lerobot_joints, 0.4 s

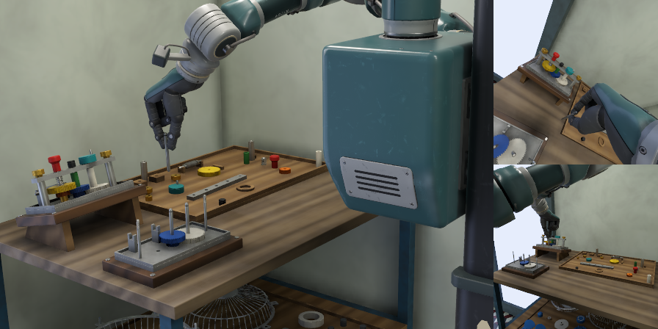R joints 119 32 -114 114 -110 68 -92, 538 -25 169, 1 0 -100, 100 -1 1, 0, tips 15 38 124, 16 54 125, 7 45 63, -10 42 56, -22 42 51. Torso joints 631. Camera -471 956 518, 62 -74 -27, -77 -64 -3
{"j1.pos": 118.8, "j2.pos": 31.6, "j3.pos": -114.0, "j4.pos": 113.8, "j5.pos": -109.6, "j6.pos": 68.0, "j7.pos": -92.2, "grip.pos": 0, "thumb_x.pos": 15.1, "thumb_y.pos": 38.1, "thumb_z.pos": 124.1, "index_x.pos": 16.3, "index_y.pos": 53.6, "index_z.pos": 125.3, "middle_x.pos": 6.6, "middle_y.pos": 44.7, "middle_z.pos": 62.8, "ring_x.pos": -10.0, "ring_y.pos": 42.3, "ring_z.pos": 56.2, "little_x.pos": -21.8, "little_y.pos": 41.6, "little_z.pos": 51.0, "t1.pos": 631.1}

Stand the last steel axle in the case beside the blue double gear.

{"j1.pos": 118.0, "j2.pos": 21.7, "j3.pos": -110.5, "j4.pos": 114.6, "j5.pos": -108.5, "j6.pos": 72.8, "j7.pos": -82.6, "grip.pos": 0, "thumb_x.pos": 16.1, "thumb_y.pos": 46.1, "thumb_z.pos": 121.3, "index_x.pos": 17.6, "index_y.pos": 45.5, "index_z.pos": 122.4, "middle_x.pos": 6.6, "middle_y.pos": 44.7, "middle_z.pos": 62.8, "ring_x.pos": -10.5, "ring_y.pos": 41.8, "ring_z.pos": 56.3, "little_x.pos": -21.2, "little_y.pos": 41.2, "little_z.pos": 51.4, "t1.pos": 631.1}
